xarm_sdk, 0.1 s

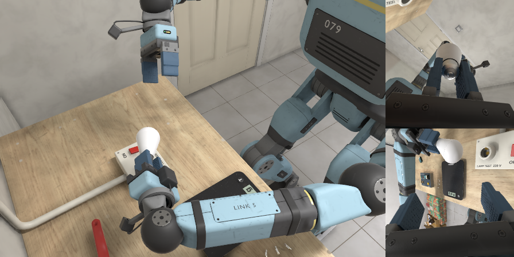R 658 -143 301, 37 64 -67, 14 -75 -64, 94. L 775 1 206, -30 -94 -16, 52 -30 80, 25. Camera 904 383 750, -36 -56 -74, -84 55 -1
right.set_servo_cartesian([658.2, -143.4, 300.7, -136.3, -21.7, -8.6])
right.set_gripper_position(850)
left.set_servo_cartesian([775.3, 0.7, 205.9, 101.0, 35.3, -11.5])
left.set_gripper_position(224)

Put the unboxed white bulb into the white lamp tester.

right.set_servo_cartesian([675.8, -129.5, 294.2, -129.4, -24.2, -11.5])
left.set_servo_cartesian([768.6, -1.3, 214.2, 90.1, 37.7, -18.0])
left.set_gripper_position(3)
